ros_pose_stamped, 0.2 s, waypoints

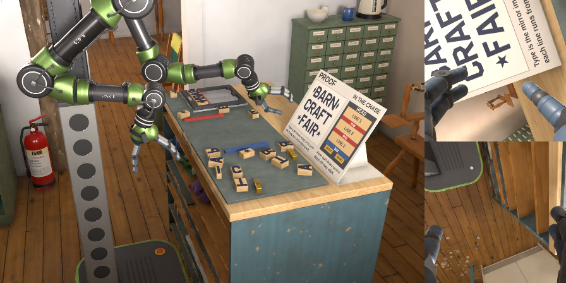R 108 -226 96, 27 -3 -96, 96 -11 27, 126, tips 0 -75 146, 12 74 147, -12 74 147. L 670 -9 139, 84 -26 -48, -34 44 -83, 66, tips 0 42 146, 12 -41 146, -12 -41 147. Base. Camera -96 -1567 876, 25 85 -47, 96 -29 -1
right_pose: {position: {x: 0.1080, y: -0.2263, z: 0.0958}, orientation: {x: 0.740, y: 0.658, z: 0.091, w: 0.102}}
right_gripper: {position: 0.1261}
right_thumb: {thumb_x: 0.0000, thumb_y: -0.0749, thumb_z: 0.1456}
right_index: {index_x: 0.0115, index_y: 0.0737, index_z: 0.1467}
right_middle: {middle_x: -0.0115, middle_y: 0.0737, middle_z: 0.1467}
left_pose: {position: {x: 0.6699, y: -0.0093, z: 0.1388}, orientation: {x: -0.390, y: 0.767, z: -0.356, w: 0.364}}
left_gripper: {position: 0.0658}
left_thumb: {thumb_x: 0.0000, thumb_y: 0.0420, thumb_z: 0.1458}
left_index: {index_x: 0.0115, index_y: -0.0408, index_z: 0.1464}
left_middle: {middle_x: -0.0115, middle_y: -0.0409, middle_z: 0.1466}
base: {forward: 0.0000, left: 0.0000, turn_left: 0.000}

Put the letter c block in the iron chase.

right_pose: {position: {x: 0.1080, y: -0.2262, z: 0.0957}, orientation: {x: 0.740, y: 0.658, z: 0.091, w: 0.104}}
right_index: {index_x: 0.0115, index_y: 0.0736, index_z: 0.1468}
right_middle: {middle_x: -0.0115, middle_y: 0.0736, middle_z: 0.1468}
left_pose: {position: {x: 0.6371, y: -0.0810, z: 0.1321}, orientation: {x: -0.210, y: 0.853, z: -0.350, w: 0.324}}
left_gripper: {position: 0.0663}
left_thumb: {thumb_x: 0.0000, thumb_y: 0.0419, thumb_z: 0.1457}
left_index: {index_x: 0.0115, index_y: -0.0412, index_z: 0.1464}
left_middle: {middle_x: -0.0115, middle_y: -0.0413, middle_z: 0.1466}
base: {forward: 0.0000, left: 0.0002, turn_left: 0.000}
